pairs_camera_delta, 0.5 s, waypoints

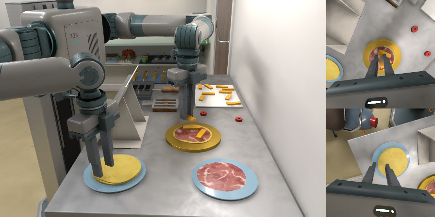R -153 150 707, 5 89 44, 46 -41 79, 36. L 80 20 934, 2 91 41, 82 -25 52, 18. Camera 478, -2 -91 -41

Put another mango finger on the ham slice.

R: position x=+0 y=+0 z=+0 | L: position x=-9 y=+46 z=-17 rotation rx=-0.2 ry=+2.5 rz=+1.2 grip=-4
